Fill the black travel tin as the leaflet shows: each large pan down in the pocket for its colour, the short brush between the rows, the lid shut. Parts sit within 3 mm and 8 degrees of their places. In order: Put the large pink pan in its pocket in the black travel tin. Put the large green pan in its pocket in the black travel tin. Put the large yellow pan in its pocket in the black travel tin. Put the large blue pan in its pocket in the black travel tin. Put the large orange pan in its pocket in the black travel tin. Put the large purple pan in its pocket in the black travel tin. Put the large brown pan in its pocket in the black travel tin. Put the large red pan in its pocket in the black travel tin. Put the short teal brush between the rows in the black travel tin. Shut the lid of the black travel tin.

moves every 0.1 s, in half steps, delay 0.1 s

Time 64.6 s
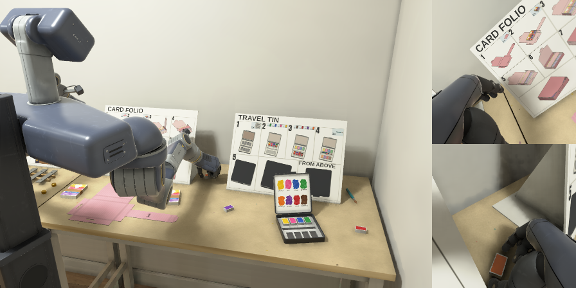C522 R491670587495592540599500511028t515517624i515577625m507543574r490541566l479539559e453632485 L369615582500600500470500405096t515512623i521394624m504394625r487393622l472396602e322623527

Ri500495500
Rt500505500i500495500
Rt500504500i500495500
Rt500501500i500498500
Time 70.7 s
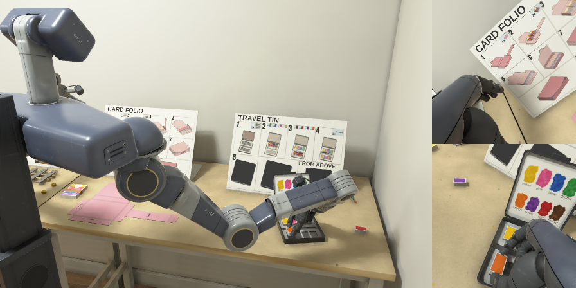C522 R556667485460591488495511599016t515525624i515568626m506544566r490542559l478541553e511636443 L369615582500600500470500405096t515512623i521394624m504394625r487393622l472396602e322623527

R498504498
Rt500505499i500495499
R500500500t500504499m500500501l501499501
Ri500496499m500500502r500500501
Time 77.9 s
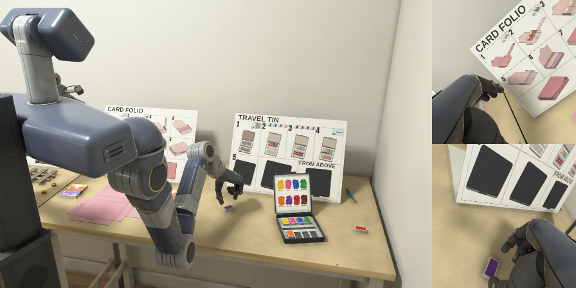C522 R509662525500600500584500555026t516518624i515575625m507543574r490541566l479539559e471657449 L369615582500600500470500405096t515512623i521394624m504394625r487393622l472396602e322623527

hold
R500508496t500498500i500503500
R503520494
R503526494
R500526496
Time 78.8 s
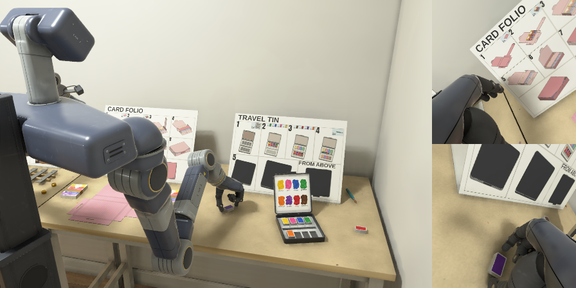C522 R509670525500600499584500555029t515517624i515577625m507543574r490541566l479539559e469658445 L369615582500600500470500405096t515512623i521394624m504394625r487393622l472396602e322623527

hold
Rt500504500i500496500
Rt500505500i500490500
Ri500493500
Rt500504500i500495500
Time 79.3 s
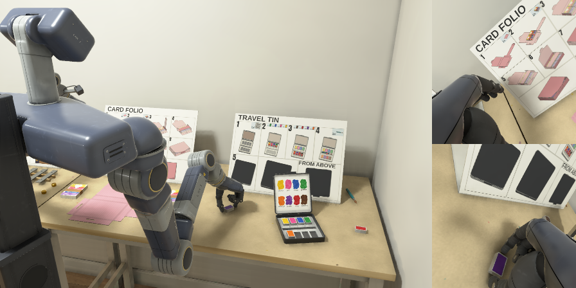C522 R509670525500600500584500555021t516521624i515570625m507543574r490541566l479539559e469658445 L369615582500600500470500405096t515512623i521394624m504394625r487393622l472396602e322623527

Rt500503500i500497500
hold
Rt500503500
Rt499502500i500497499
Rt500507499i501491498m500500498r500500499l500500499
Rt501513497i502486496m500500497r500500497l501500497
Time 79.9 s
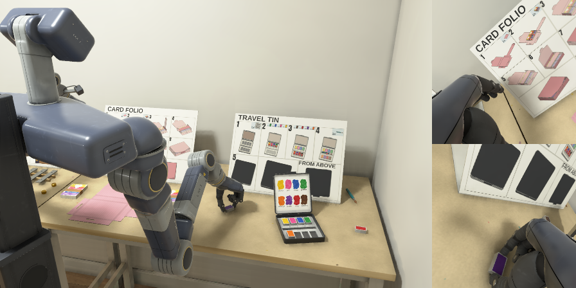C522 R509670525500600500584500555017t515523624i515567625m507543574r490541566l479539559e469658445 L369615582500600500470500405096t515512623i521394624m504394625r487393622l472396602e322623527

Rt501515496i502485496m500500497
R500496498t501516496m500500497r500500497
R500492498m500500497r500500497l501500497
R500484498i502485496m500500497
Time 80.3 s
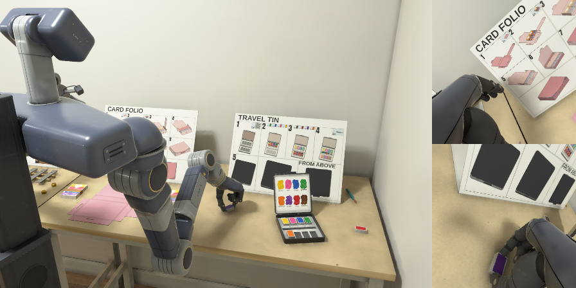C522 R509669525500600500584500555015t515525624i515566625m507543570r490540562l479539556e469658445 L369615582500600500470500405096t515512623i521394624m504394625r487393622l472396602e322623527

R502476496m500500497r500500497
R509464491500496502500m500500497r500500497l500500498
R520452484500490502500t502514497i502486496m500500497
R538452472498480502500t502513497i502487496m500500497r499501498l500501498
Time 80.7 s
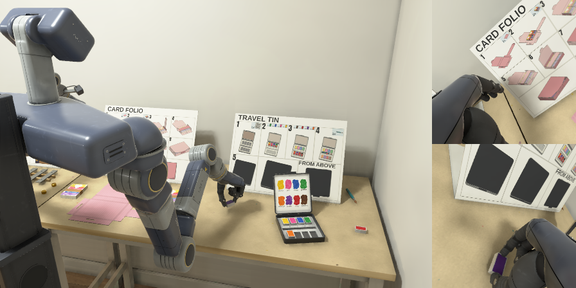C522 R511661524500600500582500558015t515524624i515566625m507543566r491540559l479539553e471657448 L369615582500600500470500405096t515512623i521394624m504394625r487393622l472396602e322623527

R555460461498470502500t501512498i501488497r499501498
R564472452498466504500i501489497m500501498l500501499
R565480450498464504500r500501499l500501499
R561486451498464502500t501511498i502490498
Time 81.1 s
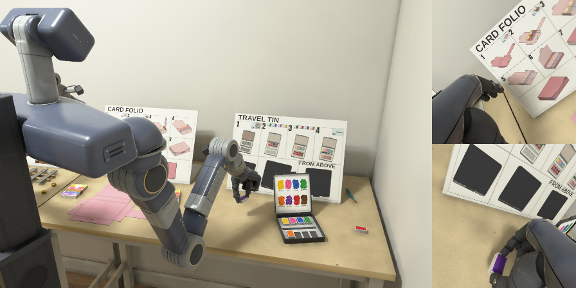C522 R524655514498600497565504576016t516524624i515566625m507544563r490541557l479540552e478655448 L369615582500600500470500405096t515512623i521394624m504394625r487393622l472396602e322623527

R559490451498464502500t501509498i502491498m500501499r500501499l500501499
R561496449498464502500t500508498i501493498r500501499
R563498449498464502500t500506499i500493499m500501500
R563502449496464501500t500505499i500494499m500500501r500501501l500500501
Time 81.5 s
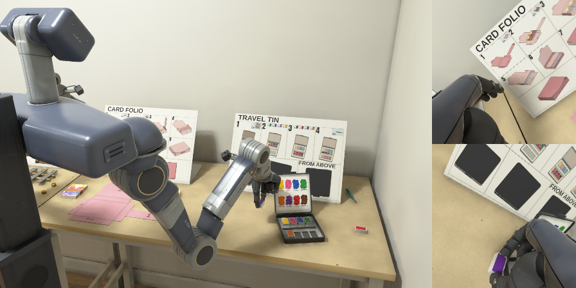C522 R537653504498600495542506591017t516524624i515567625m507545562r490542556l478541551e486653447 L369615582500600500470500405096t515512623i521394624m504394625r487393622l472396602e322623527

R564504452496464501500t500507499i501493499m500499502
R564506452496464501500t500506499i501494499
R562508453498464500500t500504499i501495499m500500502r500500501l501500501
R556514455498466500500t500503499i500497499m500500502r500499502l501499502
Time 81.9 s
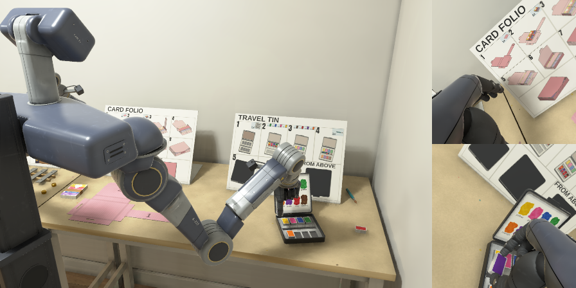C522 R551655493499600491515509598017t515524624i515567626m507544564r490543557l478541552e497647445 L369615582500600500470500405096t515512623i521394624m504394625r487393622l472396602e322623527

R550522458496470500500t500502499m500500503r500499503l501499503
R540530469498476500500i500498499m499499504r500499503
R529534477498482498500t500506499i501494499
R516530486t501511498i502490498m499500500r500500499l500500499
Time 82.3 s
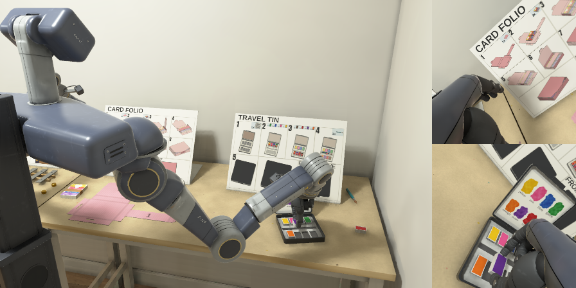C522 R561661486501599489496511599017t515523624i515567625m506543568r490541561l479540555e503644443 L369615582500600500470500405096t515512623i521394624m504394625r487393622l472396602e322623527

R505522493500498500500t501515497i502485496m500501498r500501497l500501498
R498512498i502485496m500500497
Rm500500497r500501497l500501498
Rt501512498i502487497m500500497l500501498
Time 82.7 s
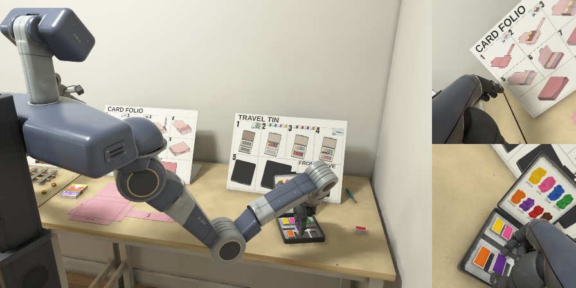C522 R561665485501599489495511599015t515525624i515566625m506544565r490542558l478541553e503644442 L369615582500600500470500405096t515512623i521394624m504394625r487393622l472396602e322623527

Rt501510498i502489497
Rt501509498i502491498m500501498
Rt501507498i501493498m500501499
R500498500500498500500t500506499i500494499m500501501
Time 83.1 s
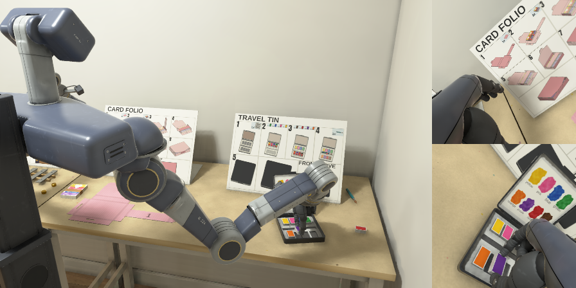C522 R561665485501599489495511599016t515524624i516566625m506545563r490543557l478542551e502644442 L369615582500600500470500405096t515512623i521394624m504394625r487393622l472396602e322623527

R498498500i500495499m500500502r499500501l501499501
Rt501508498i501492498
Rt501508499
Rt501507499i501493498
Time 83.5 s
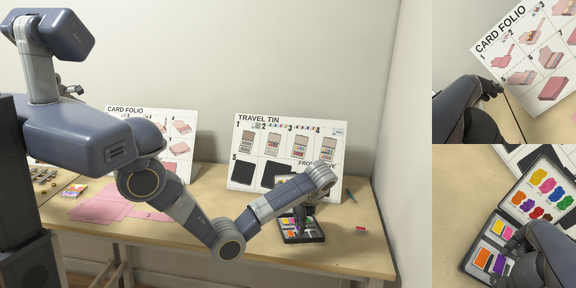C522 R561664486501599489494511599016t516524624i515567625m506545564r490543557l479541552e503644442 L369615582500600500470500405096t515512623i521394624m504394625r487393622l472396602e322623527

R500500498i501492498
R500502498t500509498m500500499r500500499
R498506500500502500500t500508498l500500499
R498510500
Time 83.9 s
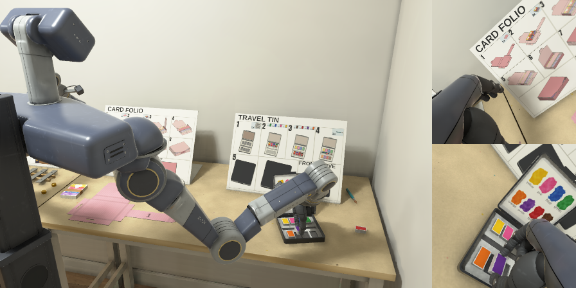C522 R561665486501599489495511599016t515524624i515567625m506545564r490542557l479541552e502644442 L369615582500600500470500405096t515512623i521394624m504394625r487393622l472396602e322623527

R498510500
R498510498t501509498i501491498l500501500
Rt501511498i501490498r500501499
R500502498i501489498
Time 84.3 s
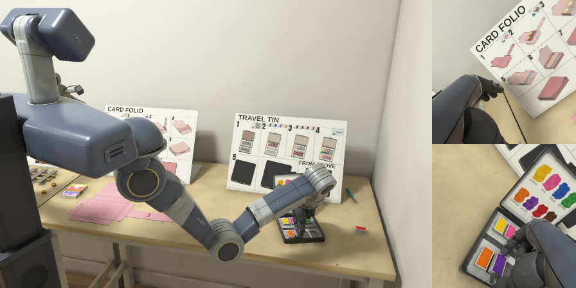C522 R561667486501599489495511599016t516524624i515567625m506545563r490543557l478542551e501645442 L369615582500600500470500405096t515512623i521394624m504394625r487393622l472396602e322623527

Rm500501499
R500500500t501509498i502490497
Rt500507499i501493498
Rt500505499i501495498m500499501r500499501l501499501
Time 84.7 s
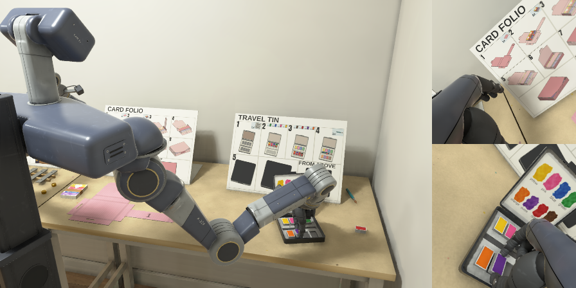C522 R561668486501599489495511599017t516524624i515567625m506545562r490543556l478542551e502645442 L369615582500600500470500405096t515512623i521394624m504394625r487393622l472396602e322623527

Ri500495499m500499503r500499502
Rt500507499i500494499
Rt500504499i500497499m500500501r500501500
Rt500499500i500499500m500500498r500501499l500501499
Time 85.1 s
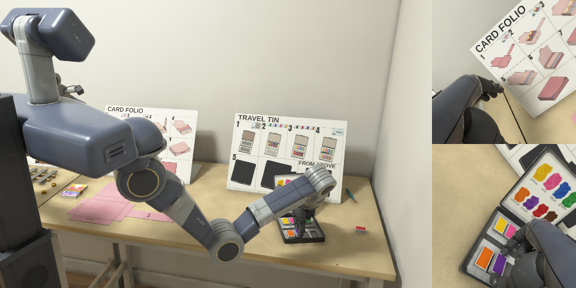C522 R561668486501599489495511599017t516524624i515567625m506544565r490542558l479541552e502645442 L369615582500600500470500405096t515512623i521394624m504394625r487393622l472396602e322623527

Rt500498500i501501500
Rt500497500i500503500m500501498r500500499
Rt500496500i500504500
Rt500496500i500506500m500500503r500499501l500499501
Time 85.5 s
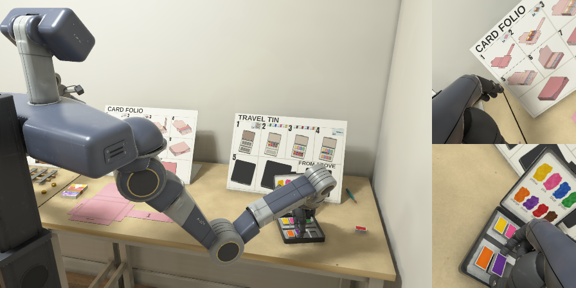C522 R561668486501599489495511599021t515521624i515570625m506545562r490543557l478542551e502645442 L369615582500600500470500405096t515512623i521394624m504394625r487393622l472396602e322623527

Rt500497500m500498507r500498504l501498505
Ri500504500m500498507r500499504l500499503
Rt500497500i500501500m500499507r500499503l501498504
Rm500500505r500498504l501498503
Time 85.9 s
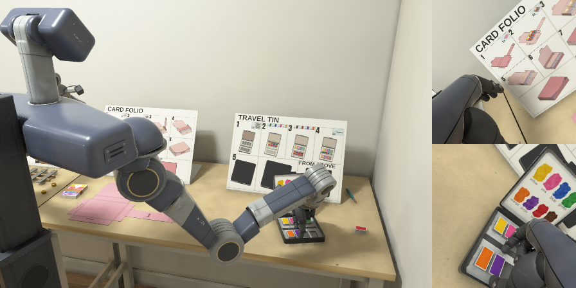C522 R561668486501599489495511599023t515520624i515575625m506543570r490541561l478540555e502645442 L369615582500600500470500405096t515512623i521394624m504394625r487393622l472396602e322623527

R498498498t499497501
R498494498t499496501m500501502r500499503l500500502
R498488498r500500502
R500480498m500500501l500500501
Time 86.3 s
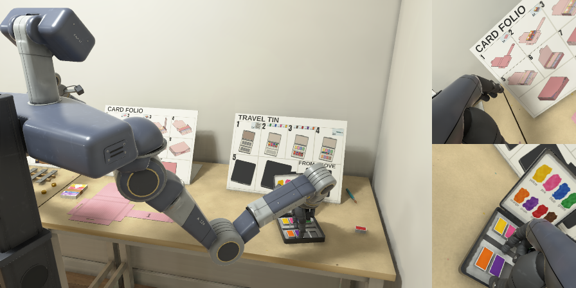C522 R561666486501599489495511599025t515519625i515575625m506544574r490540564l479539558e502645442 L369615582500600500470500405096t515512623i521394624m504394625r487393622l472396602e322623527

R500468498500502498500r500501502l500500501
R496450501t501501500
R491430509503504494500t501502500
R484412516503508488500
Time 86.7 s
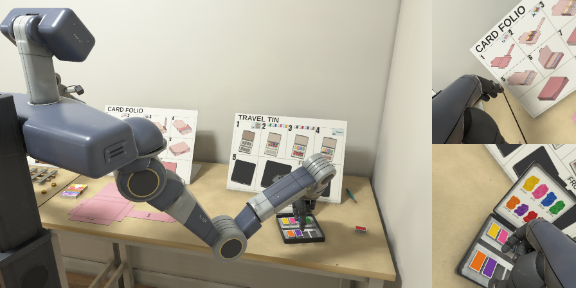C522 R560656487503599490497510599026t515518625i515575625m506543574r490540566l478539559e504643443 L369615582500600500470500405096t515512623i521394624m504394625r487393622l472396602e322623527

R476406531502514484500
R470410551501518478500
R467424568499520474500
R468438583498522471500
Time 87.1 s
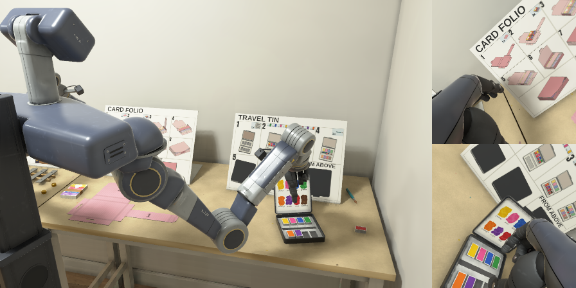C522 R555637498518598489512509599025t515519625i515575625m506543574r490540566l478539559e504640450 L369615582500600500470500405096t515512623i521394624m504394625r487393622l472396602e322623527

R471454591496522471500
R472468593494522471500
R474482596491522473500
R478492598489522472500
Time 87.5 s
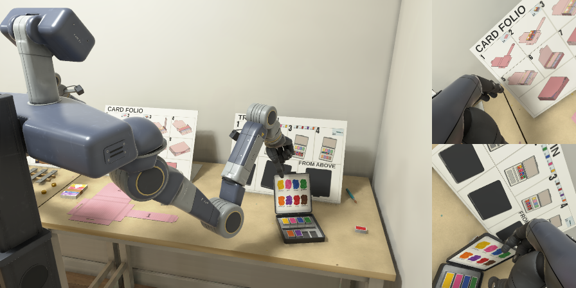C522 R549629519536591479530509595025t515519625i515575625m506543574r490540566l478539559e501636461 L369615582500600500470500405096t515512623i521394624m504394625r487393622l472396602e322623527

R484504593488522470500
R491518586488522470500
R501532571490520470500
R511546554490520470500
